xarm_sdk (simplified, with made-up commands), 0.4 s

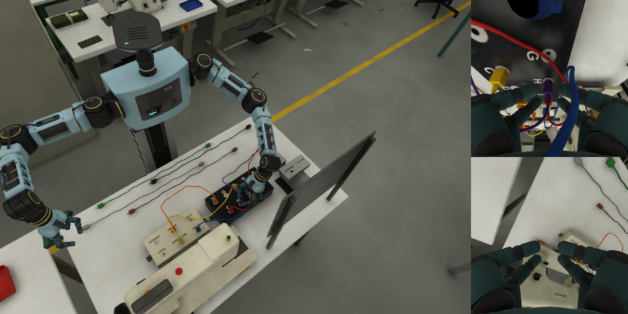R 390 -521 297, 21 15 -97, -57 82 0, 20, tips 19 -19 109, 19 18 108, -19 21 131, -19 -21 131. L 570 114 107, 1 -52 -85, 100 0 0, 24, tips 19 20 109, 19 -20 109, -19 -21 131, -19 21 131. Base. Camera 959 -329 1306, -41 38 -83, 61 79 6
right.set_servo_cartesian([389.6, -521.5, 296.8, 180.0, 15.1, -145.2])
right.set_gripper_position(153)
right.move_thumb(18.6, -18.7, 108.8)
right.move_index(18.6, 17.5, 107.7)
right.move_middle(-18.6, 20.9, 131.1)
right.move_ring(-18.6, -21.3, 131.1)
left.set_servo_cartesian([570.0, 113.5, 106.6, 179.8, 31.3, 90.2])
left.set_gripper_position(182)
left.move_thumb(18.6, 20.0, 109.1)
left.move_index(18.6, -20.1, 109.3)
left.move_middle(-18.6, -21.0, 130.7)
left.move_ring(-18.6, 20.9, 130.7)
base.move(0.0, 0.0, 0.0)

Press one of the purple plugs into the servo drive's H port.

right.set_servo_cartesian([389.5, -521.5, 296.8, 180.1, 15.1, -145.1])
right.set_gripper_position(157)
right.move_thumb(18.6, -18.8, 108.8)
right.move_index(18.6, 17.5, 108.5)
right.move_middle(-18.6, 20.9, 131.2)
right.move_ring(-18.6, -21.4, 131.0)
left.set_servo_cartesian([568.5, 115.2, 105.4, 179.8, 31.3, 90.1])
left.set_gripper_position(178)
left.move_thumb(18.6, 19.9, 109.2)
left.move_index(18.6, -19.7, 109.3)
left.move_middle(-18.6, -21.3, 130.5)
left.move_ring(-18.6, 20.8, 130.3)
base.move(-0.1, 0.1, 0.0)
